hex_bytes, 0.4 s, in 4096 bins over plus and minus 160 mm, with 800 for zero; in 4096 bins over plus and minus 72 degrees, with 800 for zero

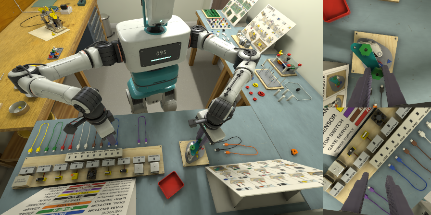R -205 587 261, 0 100 -1, -62 0 79, 36. L 199 644 278, -1 100 0, -37 0 93, 24. Base. Camera 782, 2 81 59, 100 -2 0

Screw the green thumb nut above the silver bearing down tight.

800800800800800800B798028028027FF800D80FF2800800800
